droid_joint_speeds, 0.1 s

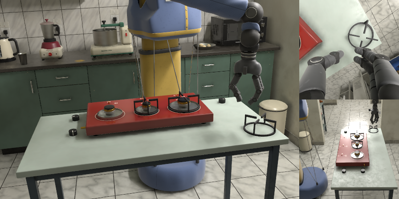R joints 91 14 -112 60 -72 13 101, 958 -98 160, -2 2 -100, 81 59 -1, 29, tips 0 -27 177, 15 25 178, -15 25 178. Torso joints 861. Base. Camera 1953 -950 632, -87 35 -34, 39 92 -5

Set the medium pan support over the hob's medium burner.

[-0.17, -0.37, 0.03, -0.73, 0.00, 0.07, 0.12, 0.81, 0.000, 0.000, 0.000, 0.000, 0.000, 0.000, 0.000, 0.000, 0.000, -0.012, 0.000, 0.000, 0.00]
